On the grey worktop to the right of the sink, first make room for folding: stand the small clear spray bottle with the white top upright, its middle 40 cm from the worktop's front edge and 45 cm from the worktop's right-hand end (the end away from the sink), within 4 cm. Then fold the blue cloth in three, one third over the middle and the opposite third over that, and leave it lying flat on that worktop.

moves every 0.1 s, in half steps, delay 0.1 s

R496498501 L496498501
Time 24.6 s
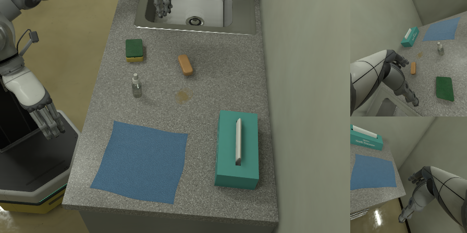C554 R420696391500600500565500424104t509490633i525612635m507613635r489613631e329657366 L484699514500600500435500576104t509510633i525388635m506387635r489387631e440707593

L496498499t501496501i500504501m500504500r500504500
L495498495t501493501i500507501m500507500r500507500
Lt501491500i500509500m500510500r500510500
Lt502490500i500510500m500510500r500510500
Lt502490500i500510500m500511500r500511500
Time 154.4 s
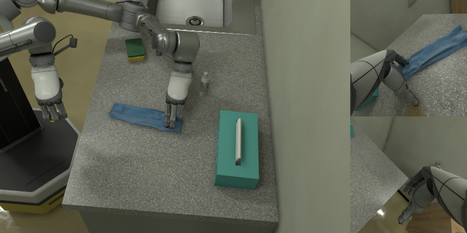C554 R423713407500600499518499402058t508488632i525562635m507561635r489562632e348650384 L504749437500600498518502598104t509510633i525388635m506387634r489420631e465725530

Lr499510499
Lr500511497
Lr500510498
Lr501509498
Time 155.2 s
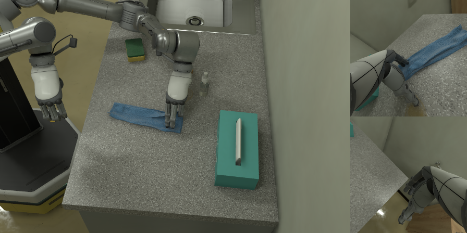C554 R423713407500600499518499402058t508488632i525562635m507561635r489562632e348650384 L504749437500600498518502598104t509510633i525388635m506387634r489445627e465725530

hold
hold
L498496500
L496494501510500500500
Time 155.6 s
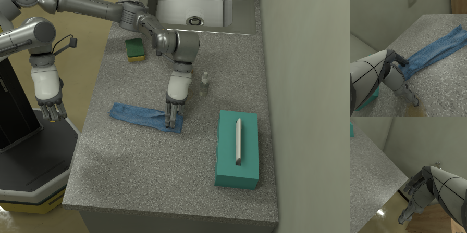C554 R423713407500600499518499402058t508488632i525562635m507561635r489562632e348650384 L504748437500600498518502598104t509510633i525388635m506387634r489449626e465725530

L488492503
L481492506
L485492505
hold
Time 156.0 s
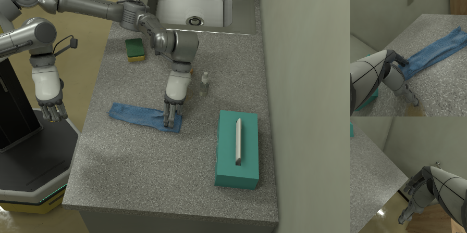C554 R423713407500600499518499402058t508488632i525562635m507561635r489562632e348650384 L502748437500600502518498598104t509510633i525388635m506387635r489449626e466724530

hold
hold
Li501501500m500513501r500495503
L496498501i502513503m501513501
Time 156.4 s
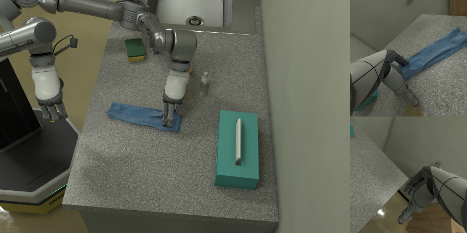C554 R423713407500600499518499402058t508488632i525562635m507561635r489562632e348650384 L502747437500600503518497598104t509510633i525388635m506387635r489449626e466723531

Lm501513500r500496503
Li500512502m501511500
Li499507501m500510501
Li499506500m500509501
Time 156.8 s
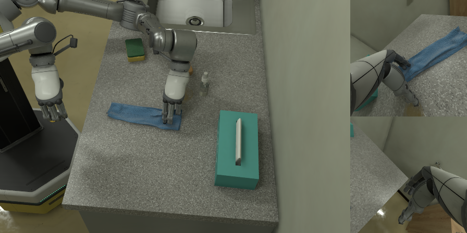C554 R423713407500600499518499402058t508488632i525562635m507561635r489562632e348650384 L501747437500600503518497598092t509510633i527401638m507404636r489443629e466724531

Li500505500m500509500
Li500504500m500510500
Li500504500m500509500
Lm499509499
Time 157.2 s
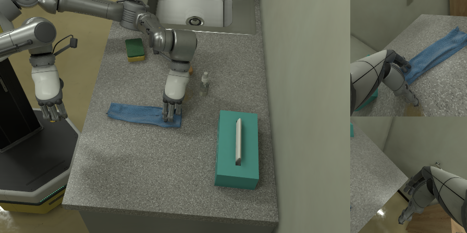C554 R423713407500600499518499402058t508488632i525562635m507561635r489562632e348650384 L501747437500600503518497598081t509510633i526408638m507418636r489443629e466724531

Li500503500m499509499
Li500503499
hold
Li499503499
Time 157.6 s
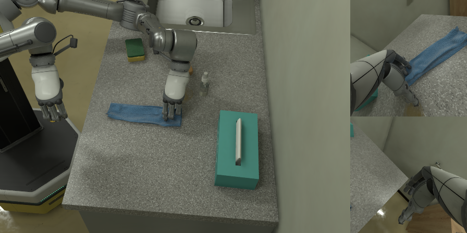C554 R423713407500600499518499402058t508488632i525562635m507561635r489562632e348650384 L501747437500600503518497598074t509510633i526412637m506428636r489443629e466724531

Li499504499
Li499505499
Li500504499
hold
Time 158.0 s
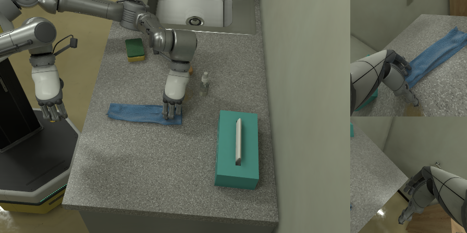C554 R423713407500600499518499402058t508488632i525562635m507561635r489562632e348650384 L501747437500600503518497598072t509510633i525417636m506428635r489443629e466724531

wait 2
L496500501
L498504500
L498506500
L496506501
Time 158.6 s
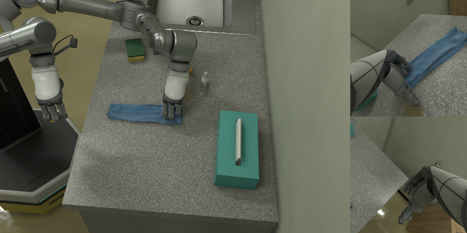C554 R423713407500600499518499402058t508488632i525562635m507561635r489562632e348650384 L501748437500600502518498598071t509510633i525418635m506428635r489443629e466724531

Lm500499500
L498506500
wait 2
Li500492500m500492500r500503498
Li499487500m500491501
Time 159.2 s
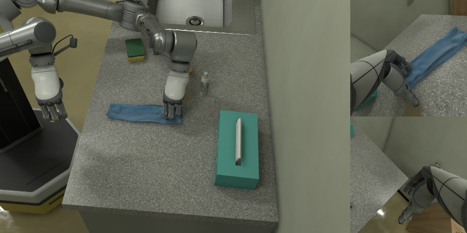C554 R423713407500600499518499402058t508488632i525562635m507561635r489562632e348650384 L501748437500600502518498598071t509510633i525419635m506428635r489444629e465724531

Li499493501m500488503r500502499
Li499497501m500488502
Li499498501m500487502
Li500497501m500487502
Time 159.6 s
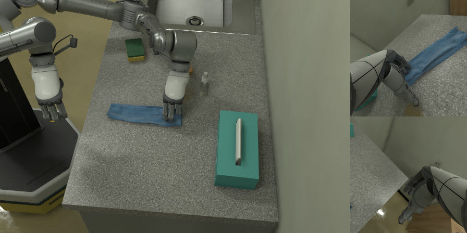C554 R423713407500600499518499402058t508488632i525562635m507561635r489562632e348650384 L501748437500600502518498598079t509510633i524411636m506419636r489446628e465724531

Li500496500m500487501
Li500496500m500487501
Li500496501m500487501
Li500498501m500487500
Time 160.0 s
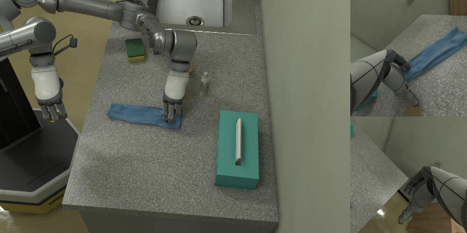C554 R423713407500600499518499402058t508488632i525562635m507561635r489562632e348650384 L501748437500600501518499598086t509510633i524407636m506408636r489446628e465724531

Li500497500m500487500
Li500495500m500487499
Li500496500m500488499
Li500497500
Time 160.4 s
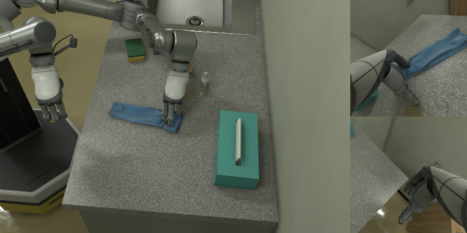C554 R423713407500600499518499402058t508488632i525562635m507561635r489562632e348650384 L501748437500600501518499598095t509510633i524401637m506396636r489446628e465724531

Li501497500
hold
Li501497500
Li500496499
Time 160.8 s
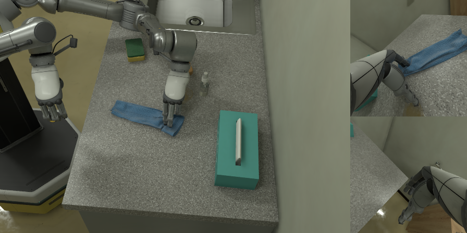C554 R423713407500600499518499402058t508488632i525562635m507561635r489562632e348650384 L501748437500600501518499598102t509510633i524395637m506388635r489446628e465724531

Li500495499
Li500495499
hold
Li500498499
hold
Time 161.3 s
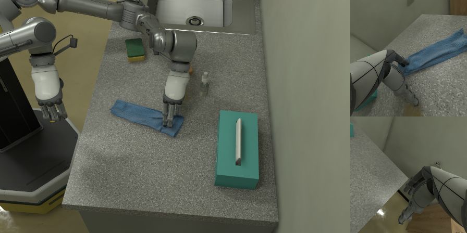C554 R423713407500600499518499402058t508488632i525562635m507561635r489562632e348650384 L501748437500600501518499598104t509510633i524390636m506387635r489446628e465724531

L498504502506500509500
L502504502509500521500
L504504499508500527500i501496499
L504504499508500527500
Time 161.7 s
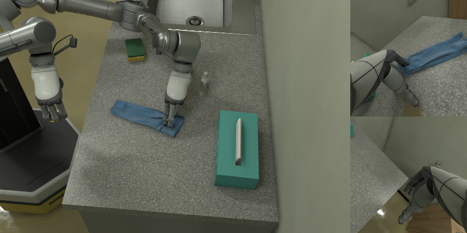C554 R423713407500600499518499402058t508488632i525562635m507561635r489562632e348650384 L502748437490599503518499598104t509510633i524392636m506387634r489446628e466723527

L500502500508500517500
hold
hold
L496504501i500499499
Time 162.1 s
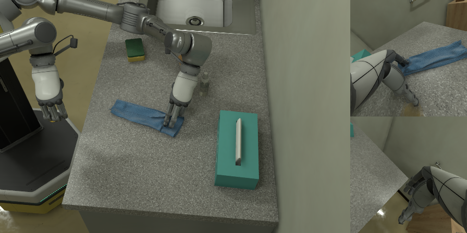C554 R423713407500600499518499402058t508488632i525562635m507561635r489562632e348650384 L502748437480598505518498598104t509510633i525388635m506386634r489446628e467722524

L496504501i501500500
Li502503501
hold
Li501502500
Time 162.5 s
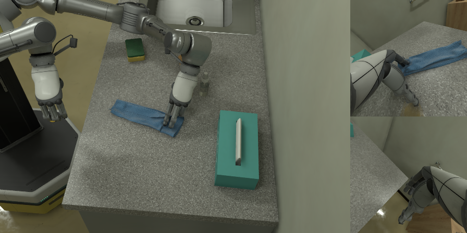C554 R423713407500600499518499402058t508488632i525562635m507561635r489562632e348650384 L502748437480598505518498598104t509510633i527391636m506386634r489446628e467721523

hold
Li500499500
Li500495499
hold
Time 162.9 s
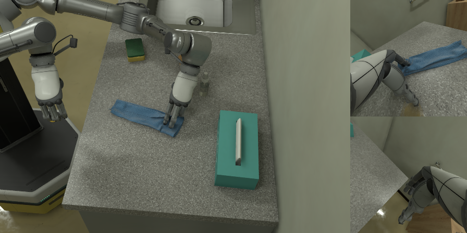C554 R423713407500600499518499402058t508488632i525562635m507561635r489562632e348650384 L502748437480598505518498598103t509510633i527395637m506386634r489446628e467721523

Li500499500
Li500503501
Li500502501
Li499494498
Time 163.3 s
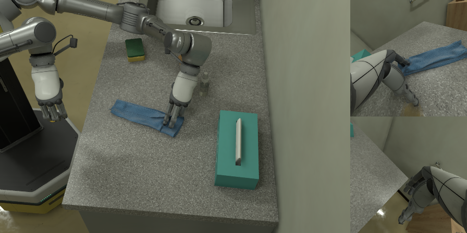C554 R423713407500600499518499402058t508488632i525562635m507561635r489562632e348650384 L502748437480598505518498598104t509510633i527394637m506386634r489446628e467721523

Li500497499
Li501508502
hold
hold
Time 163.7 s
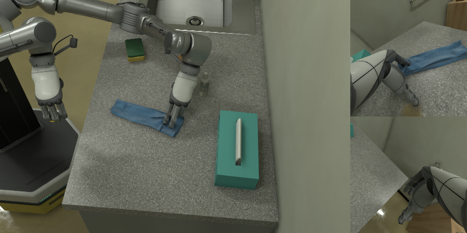C554 R423713407500600499518499402058t508488632i525562635m507561635r489562632e348650384 L502748437480598505518498598102t509510633i527398638m506386634r489446628e467721523

Li500503501
hold
Li500502500
Li500503500
Li500504500
Li499506500
Li499506500
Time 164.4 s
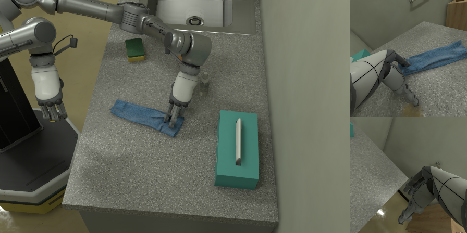C554 R423713407500600499518499402058t508488632i525562635m507561635r489562632e348650384 L502748437480598505518498598097t509510633i527407639m506386634r489446628e467721523

Li499506500
Li500505500
Li500504500
Li500503499
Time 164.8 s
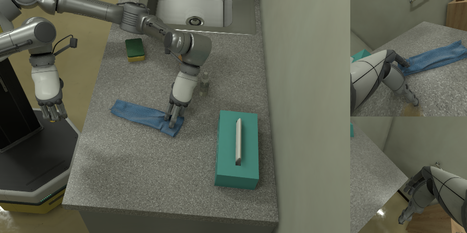C554 R423713407500600499518499402058t508488632i525562635m507561635r489562632e348650384 L502748437480598505518498598094t509510633i526413639m506387634r489446628e467721523

Li499503499
Li499503499
Li499505499
hold
Li500504499
Li500503499
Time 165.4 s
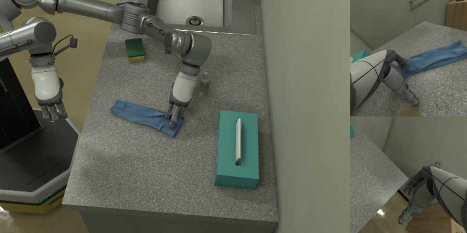C554 R423713407500600499518499402058t508488632i525562635m507561635r489562632e348650384 L502748437480598505518498598090t509510633i525420637m506386634r489446628e467721523

Li500503499
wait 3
Li501506501
Li502508500
Li501509499
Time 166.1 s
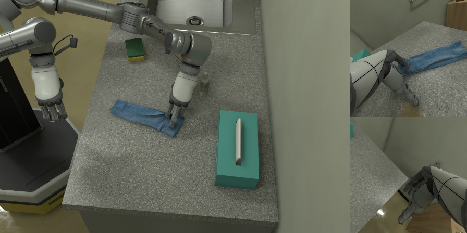C554 R423713407500600499518499402058t508488632i525562635m507561635r489562632e348650384 L502748437480598505518498598088t509510633i525425636m506386634r489446628e467721523

Li499511498
Li498510498
Li498510497
Li498510497
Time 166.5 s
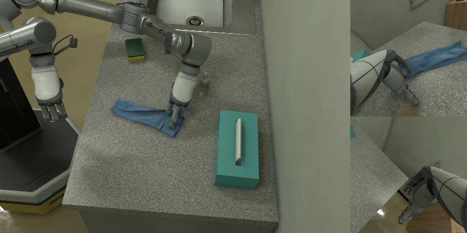C554 R423713407500600499518499402058t508488632i525562635m507561635r489562632e348650384 L502748437480598505518498598082t509510633i525438635m506387634r489446628e467721523

Li499508497
hold
hold
hold
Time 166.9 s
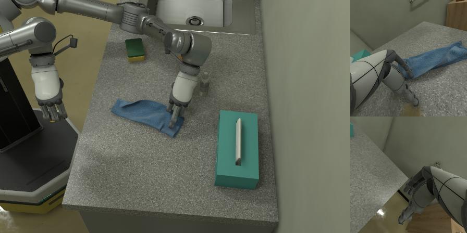C554 R423713407500600499518499402058t508488632i525562635m507561635r489562632e348650384 L502748437480598505518498598076t509510633i524448631m506386634r489446628e467721523

hold
hold
hold
hold
hold
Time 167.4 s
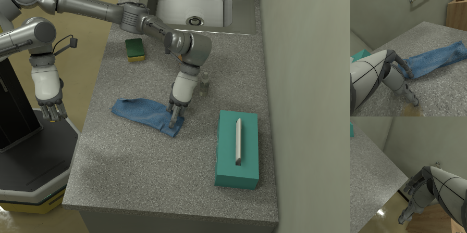C554 R423713407500600499518499402058t508488632i525562635m507561635r489562632e348650384 L502748437480598505518498598076t509510633i524448631m506386634r489446628e467721523

hold
hold
hold
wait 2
L493506504499500488500
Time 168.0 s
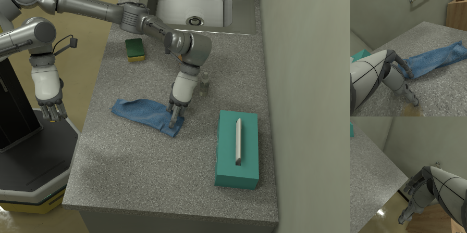C554 R423713407500600499518499402058t508488632i525562635m507561635r489562632e348650384 L502748437480598505518498598076t509510633i524448631m506386634r489446628e467721523

L489506504496500474500
L487506505496500470500
L488508503494502473500
L492508502496502482500
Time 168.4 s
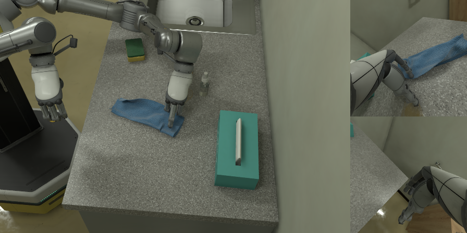C554 R423713407500600499518499402058t508488632i525562635m507561635r489562632e348650384 L501748437498600501518500598077t509510633i524448631m506386634r489446628e465725532

hold
hold
L496504501504500499500
hold
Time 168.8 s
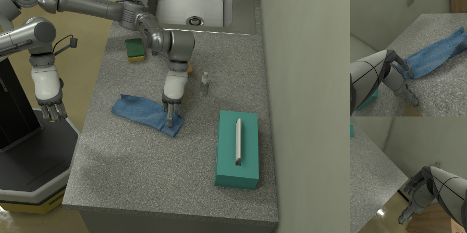C554 R423713407500600499518499402058t508488632i525562635m507561635r489562632e348650384 L501748437503600499518501598076t509510633i524448631m506386634r489446628e465725533

hold
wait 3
L498502500
L498492500
L496480501
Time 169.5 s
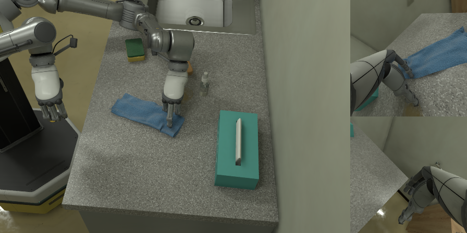C554 R423713407500600499518499402058t508488632i525562635m507561635r489562632e348650384 L501748437503600499518500598076t509510633i524449631m506386635r489446628e465725533

L496460501
L494440499
L490420500
L484404501500500502500
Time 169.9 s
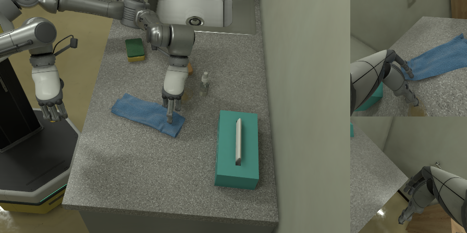C554 R423713407500600499518499402058t508488632i525562635m507561635r489562632e348650384 L501741437503600500518499598076t509510633i524449631m506387635r489446628e466721532

L476400501501502504500
L472406502503502503500
L476424501503500503500
L482448500
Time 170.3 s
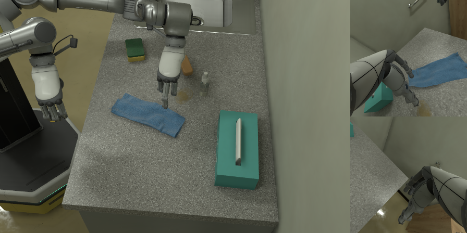C554 R423713407500600499518499402058t508488632i525562635m507561635r489562632e348650384 L497720438502600501519498598076t509510633i524449631m506387635r489446628e469711529

L490474500
hold
hold
L496498501
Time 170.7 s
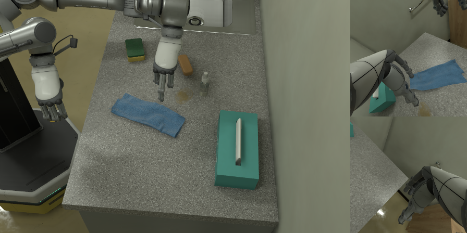C554 R423713407500600499518499402058t508488632i525562635m507561635r489562632e348650384 L495713437500600502519498598076t509510633i524449631m506387635r489446628e470707528

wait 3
L496498501
hold
hold
Rt502514503i500515501m500516501r500517501 L488488509500494500500t501490501i501481505m500512500r500481504
Rt504523501i500528500m500529500r500523500 L478478519498486500500t501492501i503453506m500509500r500455505
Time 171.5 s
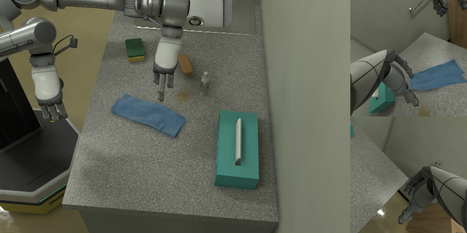C554 R423713407500600499518499402058t509488632i525562635m507562635r489563632e348650384 L494713438500600502518498598076t509510633i524448631m506388635r489445628e470708528

Rt503516501i500525500m500525500r500527499 L470468531498482500500t500498500i501454504m500502500r500458504
Rt501503499i500522499m500521499r500517500 L464464534498480500500t499506499i499463498m500493500r500464499
Rt499493500i500516500m500515500r500516500 L469470529498482500500t499507499i498484498m500492500
Rt498490500i500514500m500514500r500514500 L478478519500488500500r500489498
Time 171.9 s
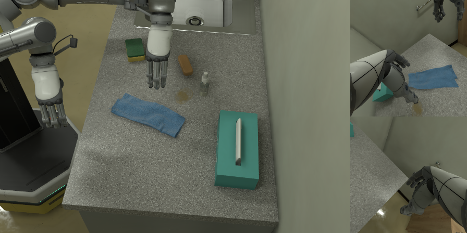C554 R423713407500600499518499402077t511504634i525598636m507597635r488595632e348650384 L488706445501600500503500600101t509508633i525392635m506389635r488391632e469705538

Rt498490500i500511500m500512500r500514499 L488490509500494502500i500496500
Rt498490499m500511500r500511499
Rt499493499i500504500r500508499 Lr500499500
Ri500504499
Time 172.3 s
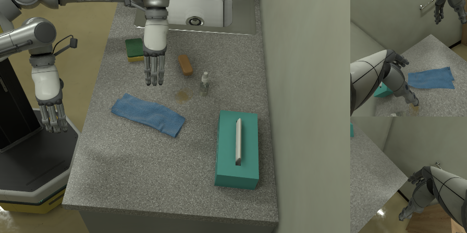C554 R423713407500600499518499402102t509492634i525609636m507611636r488610631e348650384 L487705446500600500500500600104t509510633i525388635m506387635r488387631e469705539

Rr500502500 L496496501i500499500
hold
L498496500
hold
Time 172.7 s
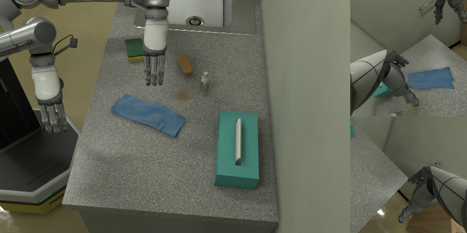C554 R423713407500600499518499402104t509490633i525609636m507612635r488613631e348650384 L487705446500600500500500600104t509510633i525387635m506387635r488387631e469705539

hold
hold
hold
hold
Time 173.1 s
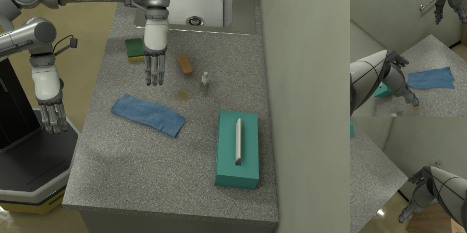C554 R423713407500600499518499402104t509490633i525609636m507612635r488613631e348650384 L487705446500600500500500600104t509510633i525387635m506387635r488387631e469705539

hold
hold
hold
hold
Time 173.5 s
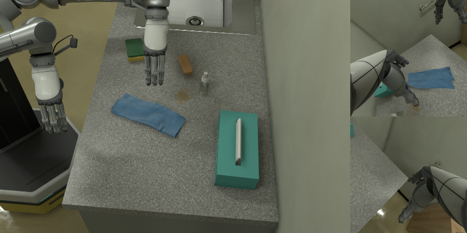C554 R423713407500600499518499402104t509490633i525609636m507612635r488613631e348650384 L487705446500600500500500600104t509510633i525387635m506387635r488387631e469705539

done
